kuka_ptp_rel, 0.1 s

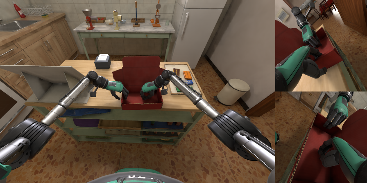R joints 49 15 -46 59 72 -68 -61, 542 -42 848, 0 -1 -100, 15 99 -1, 0, tips 18 52 115, 22 59 123, 5 55 120, -10 41 58, -21 40 53. L joints 39 27 -33 67 86 -72 -76, 527 120 868, 5 -22 -97, -11 97 -22, 26, tips 15 -27 125, 24 -67 126, 6 -67 125, -10 -39 69, -22 -39 59. Torso joints 338. Base. Head 2 45. Camera 98 3 1394, 68 3 -73, 4 -100 0

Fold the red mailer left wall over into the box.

R: PTP_REL {A1 0.01, A2 4.72, A3 2.14, A4 6.26, A5 2.45, A6 -4.74, A7 0.37}
R: GRIP(34.4)
R: SET_thumb({thumb_x 0.2, thumb_y -1.8, thumb_z -0.3})
R: SET_index({index_x 0.1, index_y 1.4, index_z -0.1})
R: SET_middle({middle_x 0.1, middle_y 1.5, middle_z 0.1})
L: PTP_REL {A1 0.41, A2 0.36, A3 -1.36, A4 1.89, A5 -2.14, A6 -0.19, A7 3.85}
L: GRIP(26.0)
